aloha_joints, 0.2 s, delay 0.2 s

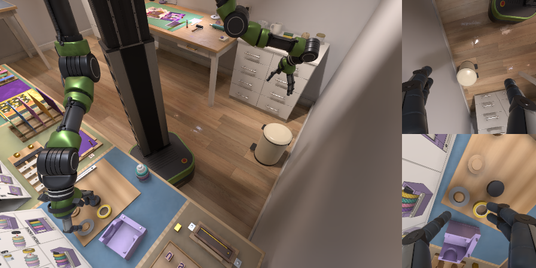R joints 29 6 77 -10 -44 -164, 498 -462 91, 0 1 -100, -77 64 1, 64, tips 0 -42 146, 12 39 146, -12 40 147. L joints 41 33 51 -27 -113 -45, 443 593 169, 0 0 -100, -100 0 0, 126, tips 0 75 145, 12 -74 147, -12 -74 147. Torso joints 843. Base. Camera 882 -278 761, -51 40 -76, 59 81 3
[0.712, 0.569, 0.889, -0.474, -1.979, -0.786, 1.00, 0.000, 0.075, 0.145, 0.012, -0.074, 0.147, -0.012, -0.074, 0.147, 0.502, 0.107, 1.337, -0.169, -0.767, -2.866, 0.51, 0.000, -0.042, 0.146, 0.012, 0.039, 0.146, -0.012, 0.040, 0.147, 0.843, 0.000, 0.000, 0.000]

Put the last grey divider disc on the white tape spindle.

[0.713, 0.569, 0.889, -0.475, -1.979, -0.787, 1.00, 0.000, 0.075, 0.145, 0.012, -0.074, 0.147, -0.012, -0.074, 0.147, 0.550, 0.188, 1.147, -0.135, -0.645, -2.928, 0.51, 0.000, -0.041, 0.146, 0.012, 0.039, 0.146, -0.012, 0.041, 0.147, 0.843, 0.000, 0.000, 0.000]
